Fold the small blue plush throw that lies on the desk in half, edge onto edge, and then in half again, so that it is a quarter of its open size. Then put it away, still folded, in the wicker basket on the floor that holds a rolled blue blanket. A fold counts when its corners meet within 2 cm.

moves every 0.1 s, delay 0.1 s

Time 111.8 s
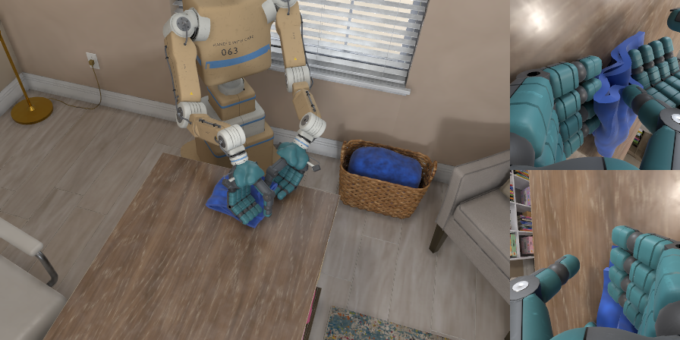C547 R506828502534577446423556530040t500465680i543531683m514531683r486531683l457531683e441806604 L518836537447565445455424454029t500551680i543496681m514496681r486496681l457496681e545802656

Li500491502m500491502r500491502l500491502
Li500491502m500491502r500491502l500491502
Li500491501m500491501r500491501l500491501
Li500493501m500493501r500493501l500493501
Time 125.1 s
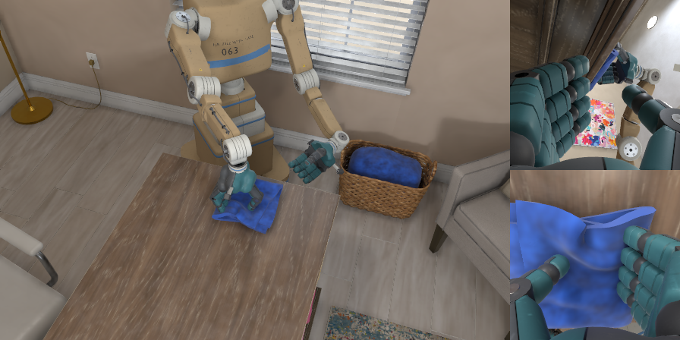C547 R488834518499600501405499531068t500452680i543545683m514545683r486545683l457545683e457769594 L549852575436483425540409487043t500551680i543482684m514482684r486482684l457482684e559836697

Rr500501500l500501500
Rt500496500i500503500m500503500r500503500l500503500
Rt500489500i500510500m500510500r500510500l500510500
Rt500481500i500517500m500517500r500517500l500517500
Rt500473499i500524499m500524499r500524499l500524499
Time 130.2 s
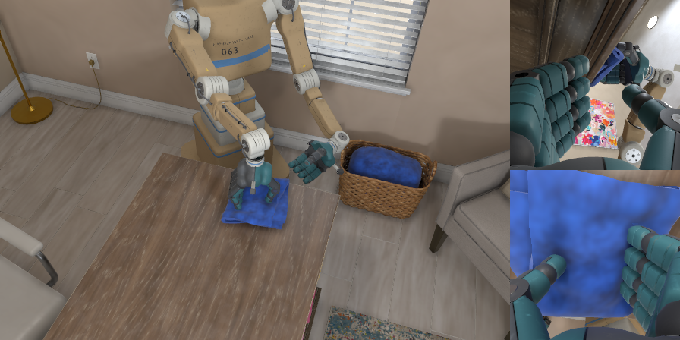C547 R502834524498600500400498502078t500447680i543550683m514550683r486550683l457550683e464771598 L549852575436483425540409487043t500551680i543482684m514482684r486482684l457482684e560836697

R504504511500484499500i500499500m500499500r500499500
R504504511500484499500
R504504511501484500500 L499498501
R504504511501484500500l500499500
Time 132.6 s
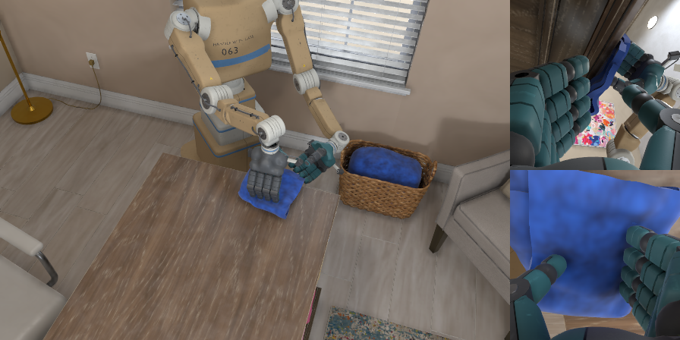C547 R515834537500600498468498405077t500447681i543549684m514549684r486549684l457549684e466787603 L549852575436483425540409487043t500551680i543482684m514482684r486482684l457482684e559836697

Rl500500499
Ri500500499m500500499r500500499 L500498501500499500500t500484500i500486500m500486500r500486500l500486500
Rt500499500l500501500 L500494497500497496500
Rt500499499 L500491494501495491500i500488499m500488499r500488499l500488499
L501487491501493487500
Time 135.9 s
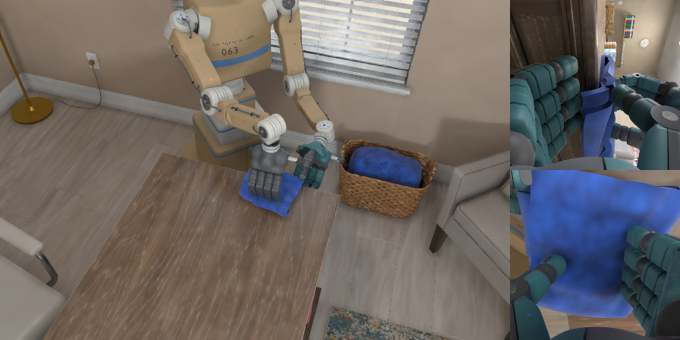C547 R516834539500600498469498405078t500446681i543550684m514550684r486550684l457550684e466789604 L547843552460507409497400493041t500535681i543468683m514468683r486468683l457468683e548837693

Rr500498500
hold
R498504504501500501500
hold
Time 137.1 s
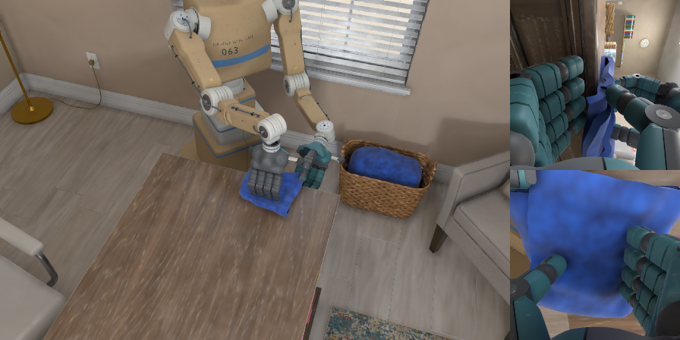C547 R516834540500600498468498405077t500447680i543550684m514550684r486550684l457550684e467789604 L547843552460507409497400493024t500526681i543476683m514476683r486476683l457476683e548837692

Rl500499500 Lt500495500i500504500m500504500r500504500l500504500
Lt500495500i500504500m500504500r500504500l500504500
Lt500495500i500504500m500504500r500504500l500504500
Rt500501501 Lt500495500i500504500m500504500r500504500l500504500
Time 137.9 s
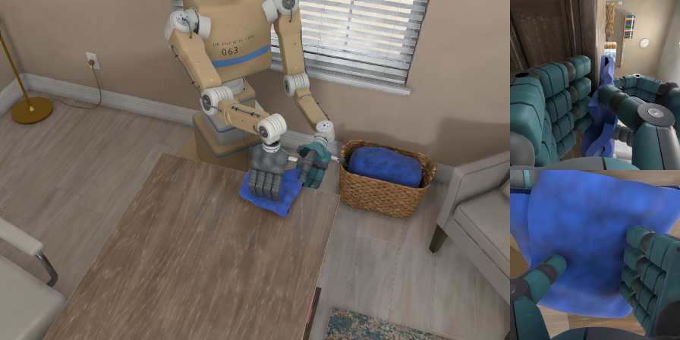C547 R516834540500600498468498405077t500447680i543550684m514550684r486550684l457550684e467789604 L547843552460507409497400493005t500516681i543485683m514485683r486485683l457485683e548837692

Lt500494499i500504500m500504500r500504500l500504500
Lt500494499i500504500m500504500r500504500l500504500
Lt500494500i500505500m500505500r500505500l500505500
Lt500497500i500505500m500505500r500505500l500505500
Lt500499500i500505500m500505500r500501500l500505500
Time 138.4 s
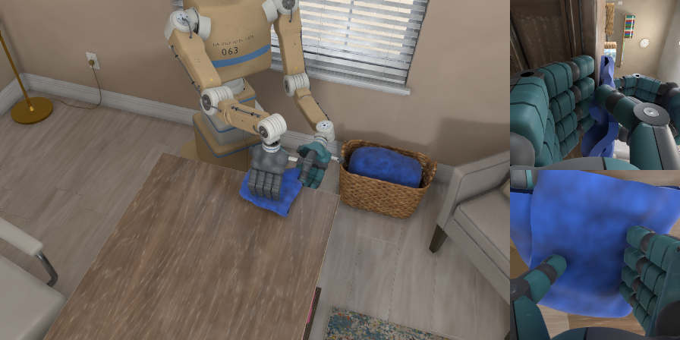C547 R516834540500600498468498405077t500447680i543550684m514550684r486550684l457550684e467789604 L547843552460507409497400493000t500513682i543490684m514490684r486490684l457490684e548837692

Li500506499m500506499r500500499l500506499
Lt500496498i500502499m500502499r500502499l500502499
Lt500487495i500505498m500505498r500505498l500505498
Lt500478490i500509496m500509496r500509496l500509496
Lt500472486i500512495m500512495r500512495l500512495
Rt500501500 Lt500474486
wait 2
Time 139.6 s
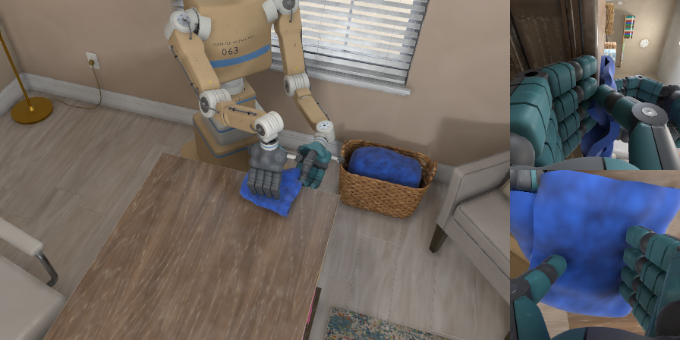C547 R516831540510599493468496405073t500449680i543547684m514547684r486547684l457547684e461796605 L547843552460507409498400493000t500511681i543492684m514492684r486492684l457492684e548837692

R483464503489502481500t500512498i500495499m500495499r500495499l500495499
R473464503489504483500t500522496i500491499m500491499r500491499l500491499
R465471502490505485500t500501500i500499500m500499500r500499500l500499500
R460478502490506484500t500501501i500497501m500497501r500497501l500497501
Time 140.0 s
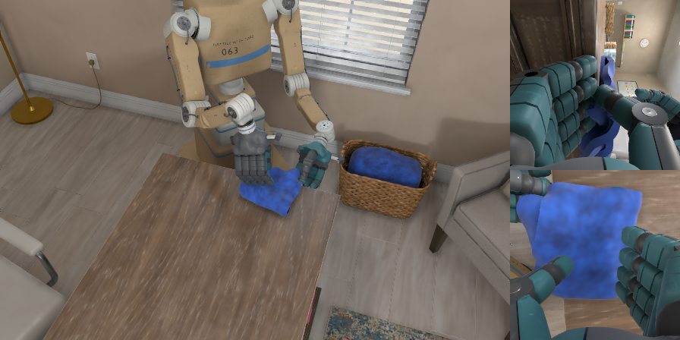C547 R506817541534591474461489409053t500462679i543540683m514540683r486540683l457540683e440808605 L547843552460507409497400493000t500511681i543492684m514492684r486492684l457492684e548837692

R459480502489506482500i500498501m500498501r500498501l500498501
R458482503489505479500t500499501i500497500m500497500r500497500l500497500 L499491500500500499500
R457484505489504476500 L498479498
R457488507489504476500 L497467496500500498500
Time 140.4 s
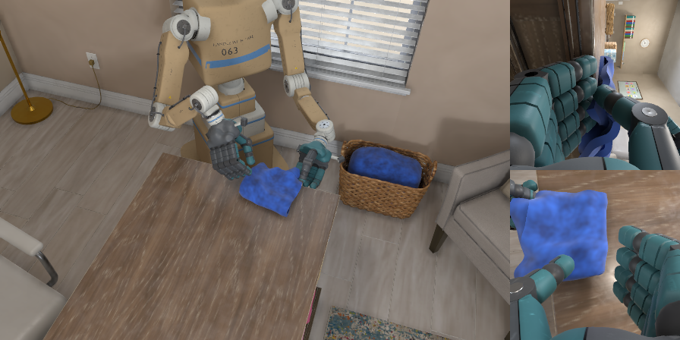C547 R488810541555571456449487415055t500458680i543539684m514539684r486539684l457539684e401813612 L547840552461508408497400493000t500511681i543492684m514492684r486492684l457492684e548837692

R460490508489503477500 L496459493500501497500
R463491507490502478500 L498458493500501496500
R465491507490502478500 L498458494500501496500
R464491508489503478500 L497458495500501496500
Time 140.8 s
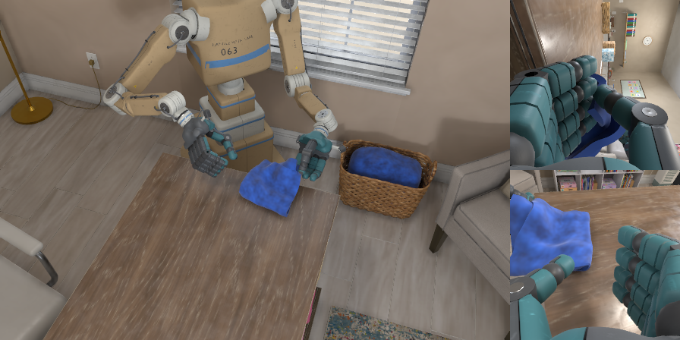C547 R472806543572542444442492419055t500458680i543539683m514539683r486539683l457539683e362800630 L545823549460511409491401492000t500511681i543492684m514492684r486492684l457492684e550834687

R463491508489503478500 L495455494500501495500
R463491509490503478500 L494451493499501494500
R469492508491503482500 L493450492498501494500
R478493507493502487500 L493451492499502494500
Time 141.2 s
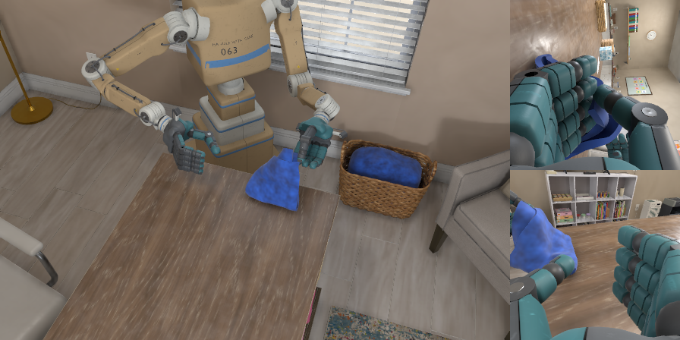C547 R457803545577511437437498422055t500458680i543539683m514539683r486539683l457539683e347787645 L543803545459513410483402493000t500511681i543492684m514492684r486492684l457492684e552827679

R490493506496501492500 L493451492499502494500
R497495506499501497500 L493449493499501494500
L493450494499501494500
L493449494498502494500
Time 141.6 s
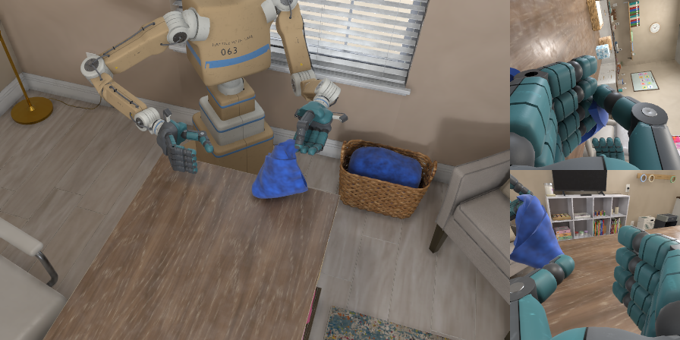C547 R454802545577503436436500423055t500458680i543539683m514539683r486539683l457539683e346788648 L539782541458516411473404495000t500511681i543492684m514492684r486492684l457492684e556817669

L494450495498502494500
L494450496498501495500
L495449497498501495500
L495449498497501495500
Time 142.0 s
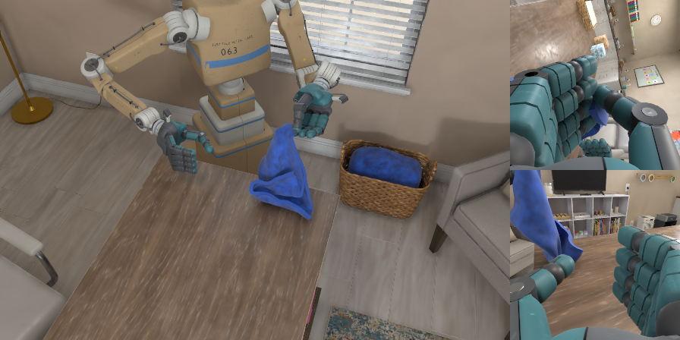C547 R454803545576503436436500424055t500458680i543539683m514539683r486539683l457539683e346788648 L537761539457518411465406498000t500511681i543492684m514492684r486492684l457492684e559803660

L495449498497501496500
L495449498497501496500
L496449498498501495500
L496450498498501495500
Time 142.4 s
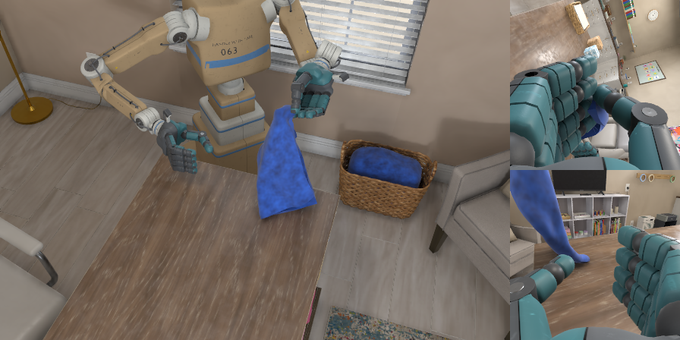C547 R454803545576503436436500424055t500458680i543539683m514539683r486539683l457539683e346788648 L534740537457518411458409502000t500511680i543492684m514492684r486492684l457492684e562787653

L496449499497501495500
L496450499497501496500
L495450499497501496500
L496453499497501496500
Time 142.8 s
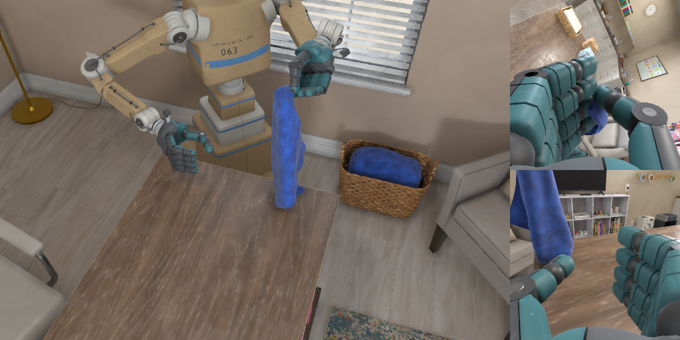C547 R454803545576503436436500424055t500458680i543539683m514539683r486539683l457539683e346788648 L532719535456518412452412506000t500511680i543492684m514492684r486492684l457492684e563769649

L497462499498501496500
L498472500
L499484502499500499500
hold
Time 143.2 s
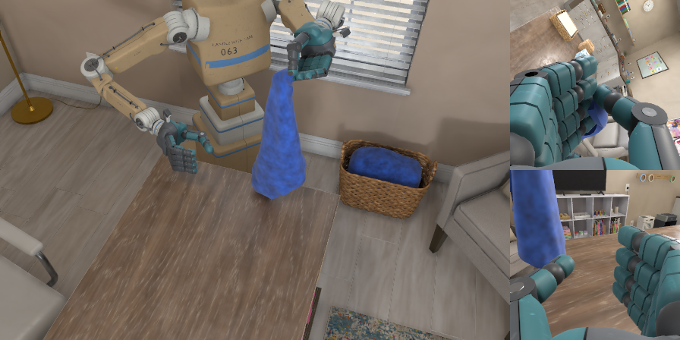C547 R454803545576503436436500424055t500458680i543539683m514539683r486539683l457539683e346788648 L531707534456518412449415508000t500511680i543492684m514492684r486492684l457492684e562757648

hold
hold
L500498502
hold
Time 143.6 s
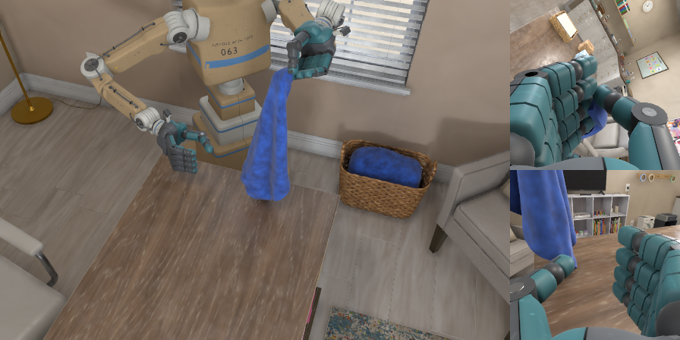C547 R454803545576503436436500423055t500458680i543539683m514539683r486539683l457539683e346788648 L531707534456518412449415509000t500511680i543492684m514492684r486492684l457492684e562757648

hold
hold
hold
hold
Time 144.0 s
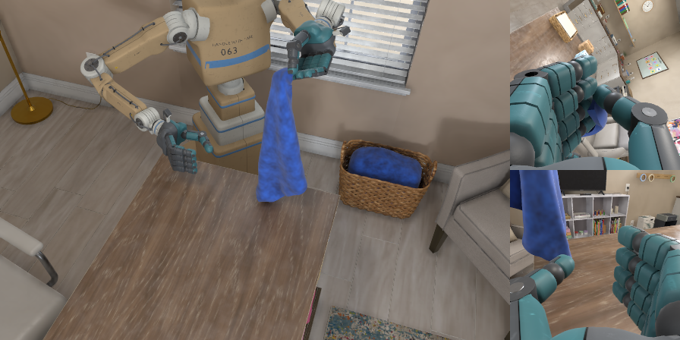C547 R454803545576503436436500423055t500458680i543539683m514539683r486539683l457539683e346788648 L531707534456518412449415509000t500511680i543492684m514492684r486492684l457492684e562757648

hold
hold
hold
hold
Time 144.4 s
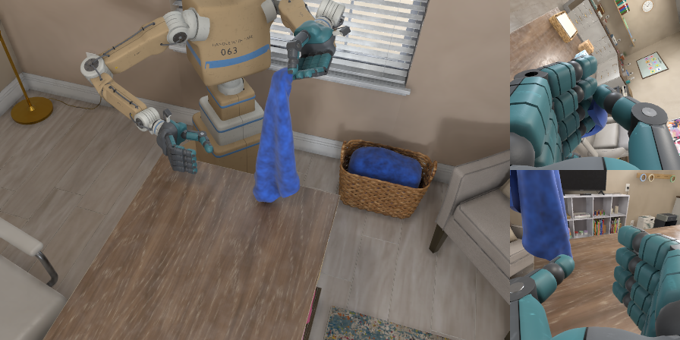C547 R454803545576503436436500423055t500458680i543539683m514539683r486539683l457539683e346788648 L531707534456518412449415509000t500511680i543492684m514492684r486492684l457492684e562757648

hold
hold
hold
hold
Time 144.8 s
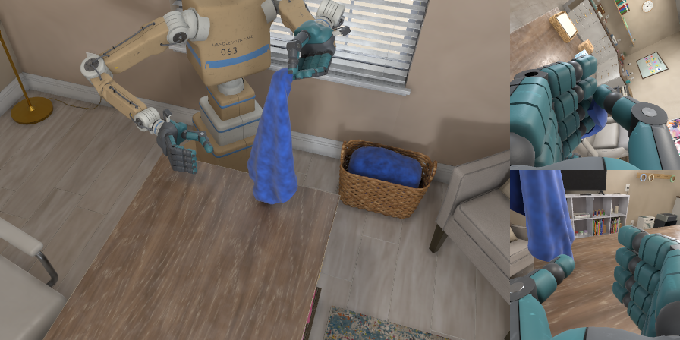C547 R454803545576503436436500423055t500458680i543539683m514539683r486539683l457539683e346788648 L531707534456518412449415509000t500511680i543492684m514492684r486492684l457492684e562757648

hold
hold
hold
hold
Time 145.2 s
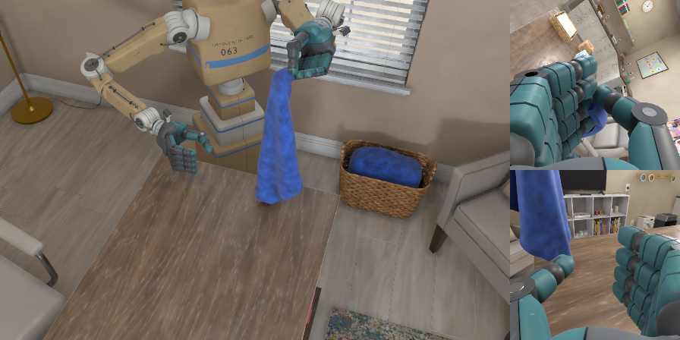C547 R454803545576503436436500423055t500458680i543539683m514539683r486539683l457539683e346788648 L531707534456518412449415509000t500511680i543492684m514492684r486492684l457492684e562757648

hold
hold
hold
hold
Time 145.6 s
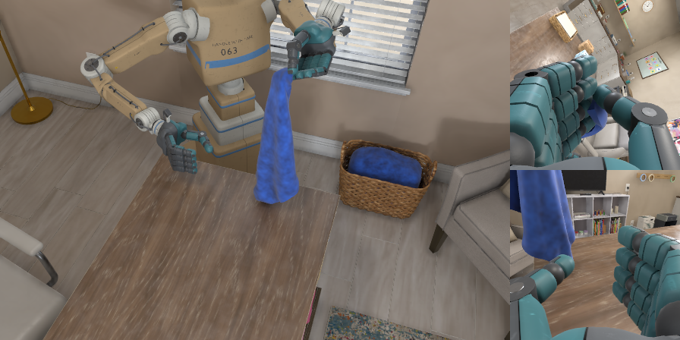C547 R454803545576503436436500423055t500458680i543539683m514539683r486539683l457539683e346788648 L531707534456518412449415509000t500511680i543492684m514492684r486492684l457492684e562757648

hold
hold
hold
hold
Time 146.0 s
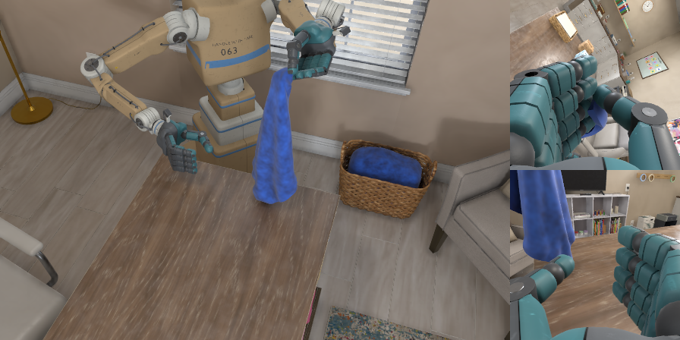C547 R454803545576503436436500423055t500458680i543539683m514539683r486539683l457539683e346788648 L531707534456518412449415509000t500511680i543492684m514492684r486492684l457492684e562757648

hold
hold
hold
hold
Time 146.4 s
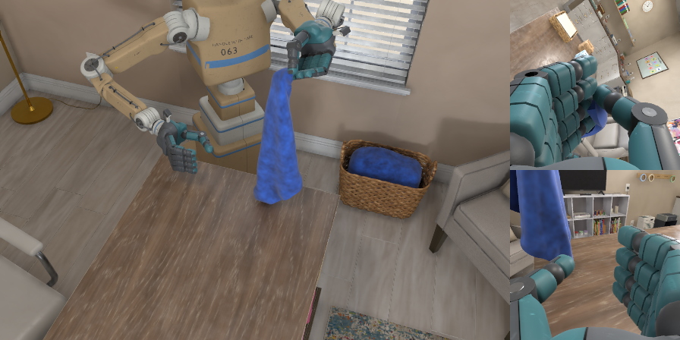C547 R454803545576503436436500423055t500458680i543539683m514539683r486539683l457539683e346788648 L531707534456518412449415509000t500511680i543492684m514492684r486492684l457492684e562757648

hold
hold
hold
hold
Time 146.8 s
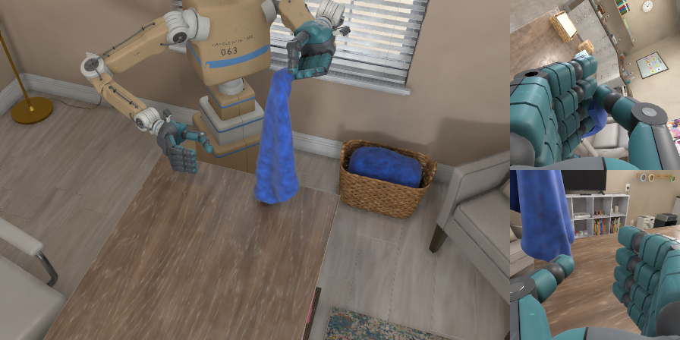C547 R454803545576503436436500423055t500458680i543539683m514539683r486539683l457539683e346788648 L531707534456518412449415509000t500511680i543492684m514492684r486492684l457492684e562757648

hold
hold
hold
hold
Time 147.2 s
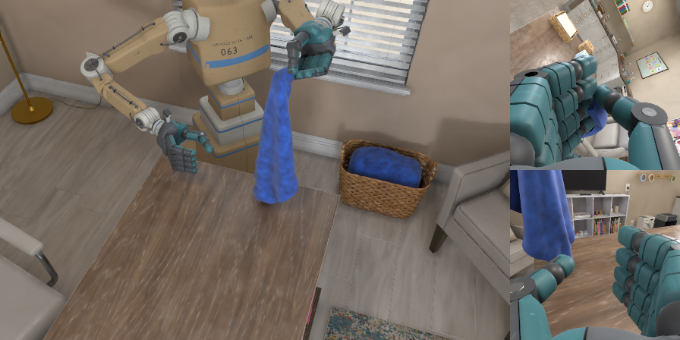C547 R454803545576503436436500423055t500458680i543539683m514539683r486539683l457539683e346788648 L531707534456518412449415509000t500511680i543492684m514492684r486492684l457492684e562757648

hold
hold
hold
hold
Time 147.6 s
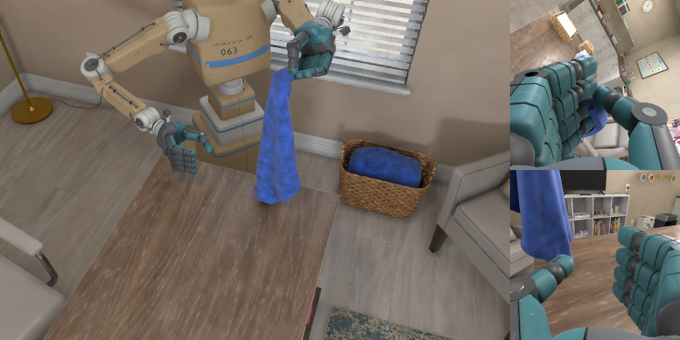C547 R454803545576503436436500423055t500458680i543539683m514539683r486539683l457539683e346788648 L531707534456518412449415509000t500511680i543492684m514492684r486492684l457492684e562757648

hold
hold
hold
hold
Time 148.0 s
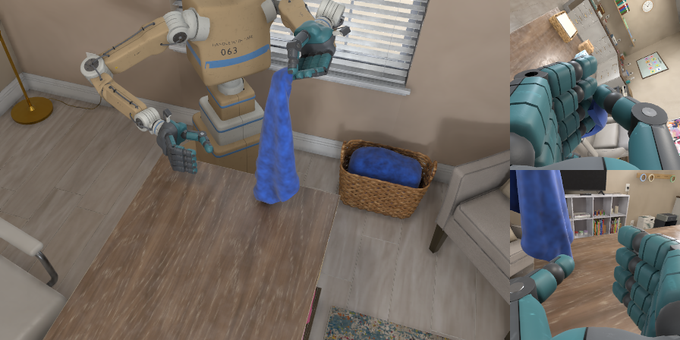C547 R454803545576503436436500423055t500458680i543539683m514539683r486539683l457539683e346788648 L531707534456518412449415509000t500511680i543492684m514492684r486492684l457492684e562757648

hold
hold
hold
hold
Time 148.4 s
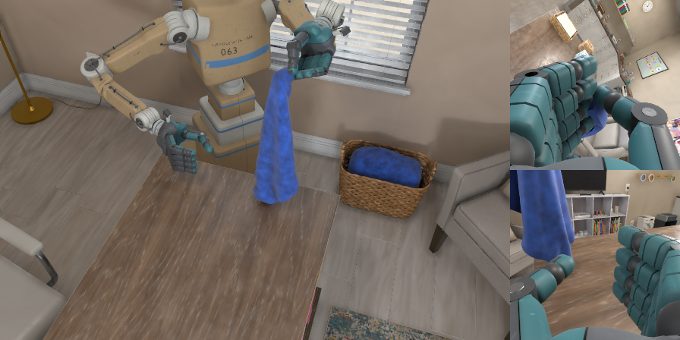C547 R454803545576503436436500423055t500458680i543539683m514539683r486539683l457539683e346788648 L531707534456518412449415509000t500511680i543492684m514492684r486492684l457492684e562757648

hold
hold
hold
hold
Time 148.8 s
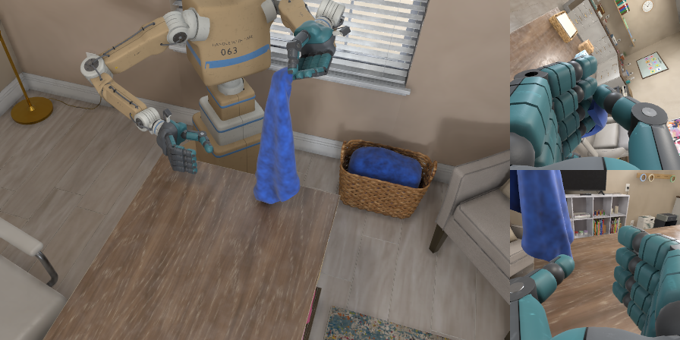C547 R454803545576503436436500423055t500458680i543539683m514539683r486539683l457539683e346788648 L531707534456518412449415509000t500511680i543492684m514492684r486492684l457492684e562757648

hold
hold
hold
hold
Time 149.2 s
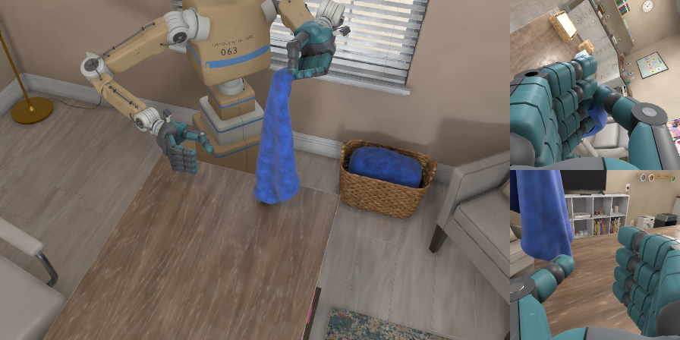C547 R454803545576503436436500423055t500458680i543539683m514539683r486539683l457539683e346788648 L531707534456518412449415509000t500511680i543492684m514492684r486492684l457492684e562757648

hold
hold
R507500509499499504500
R514507514498499508500
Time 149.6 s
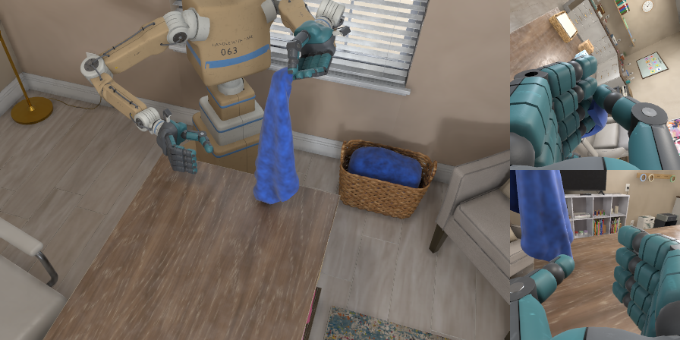C547 R455803546577505436436498423055t500458680i543539683m514539683r486539683l457539683e347789648 L531707534456518412449415509000t500511680i543492684m514492684r486492684l457492684e562757648

R521513519496497511500
R525516524495495514500
R529513527493493515500
R532507527489492515500
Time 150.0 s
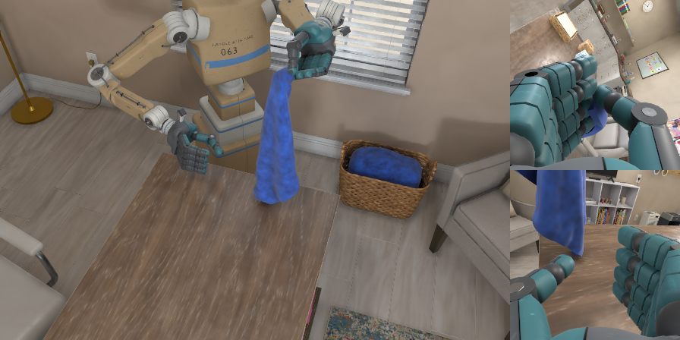C547 R465812554579515440443480420055t500458680i543539683m514539683r486539683l457539683e352803650 L531707534456518412449415509000t500511680i543492684m514492684r486492684l457492684e562757648

R533498527485492514500
R533490525481492513500
R532485524479492512500
R532483523478492511500
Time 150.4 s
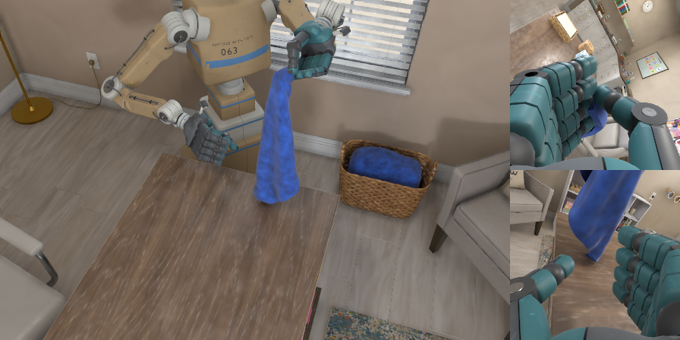C547 R480809564582515445458449425055t500458680i543539683m514539683r486539683l457539683e363818651 L531707534456518412449415509000t500511680i543492684m514492684r486492684l457492684e562757648

R530481522478493511500
R528479521478494511500
R526478521478494510500
R524477521478495510500
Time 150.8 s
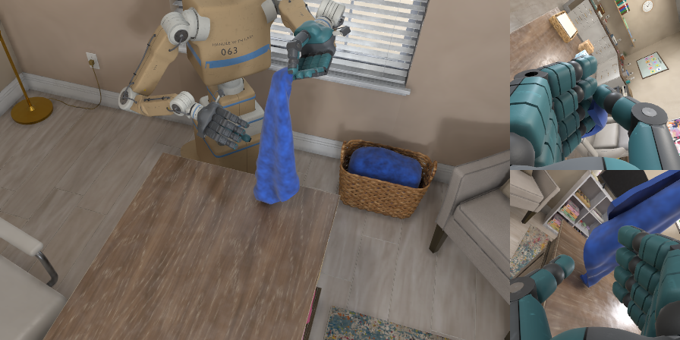C547 R492801573585510448475420445055t500458680i543539683m514539683r486539683l457539683e378831652 L531707534456518412449415509000t500511680i543492684m514492684r486492684l457492684e562757647

R522476520478496509500
R519477518479497508500
R514481514484498506500
R510486510489498504500
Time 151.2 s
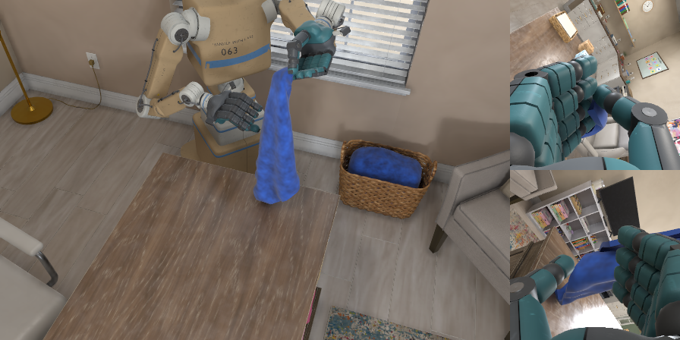C547 R501792580586505448488405471055t500458680i543539683m514539683r486539683l457539683e393839654 L531707534456518412449415509000t500511680i543492684m514492684r486492684l457492684e562757647

R505492506494499502500
hold
hold
R500498501
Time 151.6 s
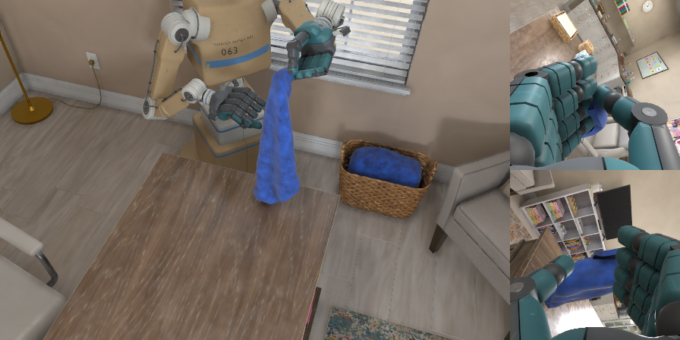C547 R502791581586504449490403476055t500458680i543539683m514539683r486539683l457539683e396840654 L531707534456518412449415509000t500511680i543492684m514492684r486492684l457492684e562757647

hold
hold
hold
hold
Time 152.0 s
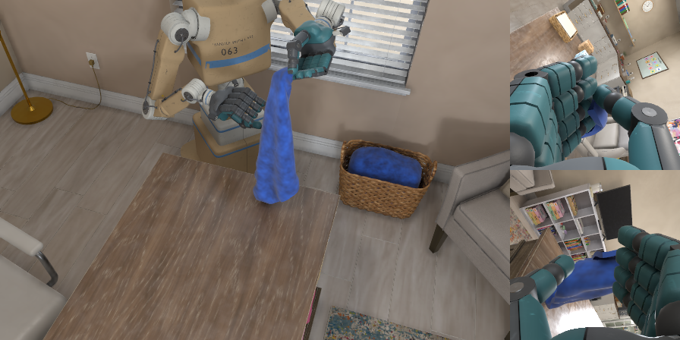C547 R502791581586504449490404476055t500458680i543539683m514539683r486539683l457539683e395840654 L531707534456518412449415509000t500511680i543492684m514492684r486492684l457492684e562757647

hold
hold
hold
hold
hold
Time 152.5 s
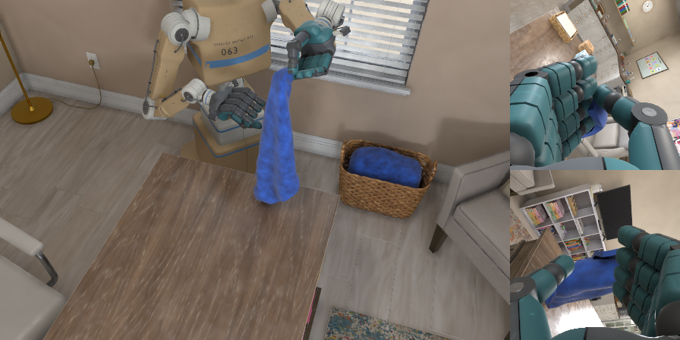C547 R502791581586504449490404476055t500458680i543539683m514539683r486539683l457539683e395840654 L531707534456518412449415509000t500511680i543492684m514492684r486492684l457492684e562757647

hold
hold
hold
hold
hold
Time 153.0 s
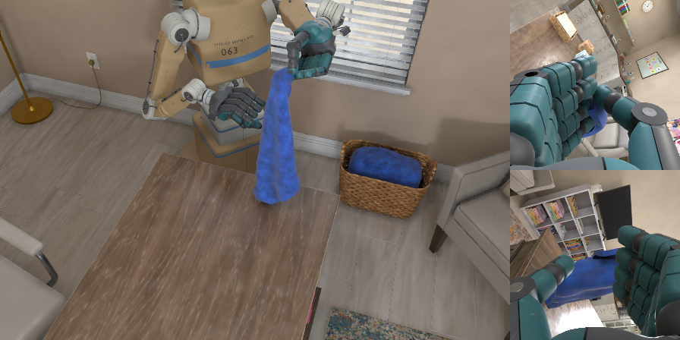C547 R502791581586504449490404476055t500458680i543539683m514539683r486539683l457539683e395840654 L531707534456518412449415509000t500511680i543492684m514492684r486492684l457492684e562757647

hold
hold
hold
hold
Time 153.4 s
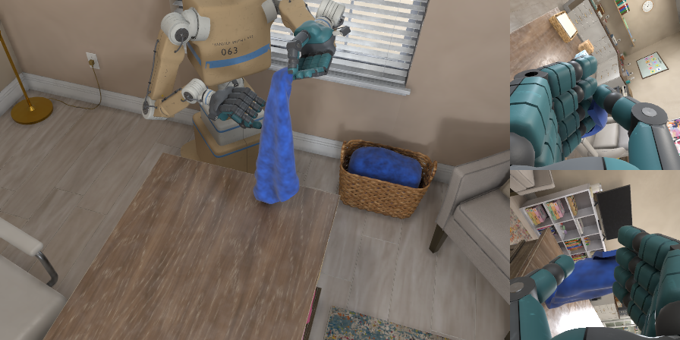C547 R502791581586504449490404476055t500458680i543539683m514539683r486539683l457539683e395840654 L531707534456518412449415509000t500511680i543492684m514492684r486492684l457492684e562757647

hold
hold
hold
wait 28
R498499498505500496500 L501498500500498500500
